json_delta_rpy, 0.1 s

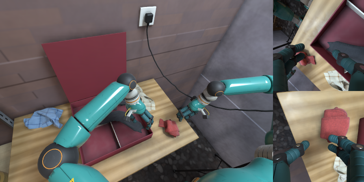R 425 -167 815, 5 31 -95, 12 94 32, 40, tips 0 -29 145, 12 29 146, -12 28 147. L 461 89 881, -31 -22 -93, 76 54 -38, 59, tips 0 39 146, 12 -37 147, -12 -38 147. Base. Camera 224 278 1447, 56 -34 -75, -43 -90 8

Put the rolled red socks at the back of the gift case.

{"right": {"position": {"x": -6.5, "y": 10.4, "z": -6.6}, "rotation": {"roll": 1.1, "pitch": -0.1, "yaw": -1.8}, "grip": 0.27}}
